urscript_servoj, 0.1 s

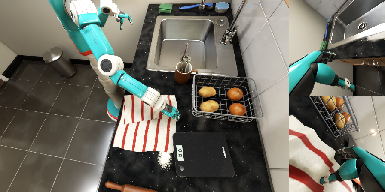R joints -16 52 47 39 62 -36 -27, 121 -594 25, -3 -12 -99, 65 -76 7, 60, tips 10 -4 82, 14 65 83, 3 66 83, -8 66 80, -19 66 69. L joints 17 -2 -53 129 -21 -115 42, 253 -25 129, 0 0 -100, -100 0 0, 63, tips 10 8 81, 14 -69 82, 3 -70 83, -8 -70 80, -19 -69 68. Torso joints 449. Camera -58 -731 625, 21 43 -88, 81 -58 -9
servoj([-0.2798, 0.9144, 0.8224, 0.6880, 1.0830, -0.6251, -0.4651]) # right
rq_move(15) # right
set_thumb([0.010, -0.004, 0.082]) # right
set_index([0.014, 0.065, 0.083]) # right
set_middle([0.003, 0.066, 0.083]) # right
set_ring([-0.008, 0.066, 0.080]) # right
set_little([-0.019, 0.066, 0.069]) # right
servoj([0.3007, -0.0376, -0.9300, 2.2496, -0.3698, -2.0075, 0.7243]) # left
rq_move(0) # left
set_thumb([0.010, 0.008, 0.081]) # left
set_index([0.014, -0.069, 0.082]) # left
set_middle([0.003, -0.070, 0.083]) # left
set_ring([-0.008, -0.070, 0.080]) # left
set_little([-0.019, -0.069, 0.068]) # left
set_torso([0.449])

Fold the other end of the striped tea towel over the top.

servoj([-0.3499, 0.9259, 0.8626, 0.7672, 1.0632, -0.6699, -0.3938]) # right
set_thumb([0.010, -0.004, 0.083]) # right
set_ring([-0.009, 0.065, 0.080]) # right
